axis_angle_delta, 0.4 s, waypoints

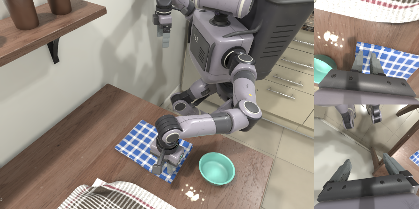R 341 18 978, 0 0 -100, 0 100 0, 94. L 458 563 804, -2 -2 -100, 72 -70 0, 23. Camera 588 935 1486, -17 -69 -70, -97 22 2

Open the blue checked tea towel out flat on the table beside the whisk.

right position: 0.0 0.0 0.0
left position: 0.0 0.1 -1.2; rotation: 0.98 -0.21 0.00 0.7
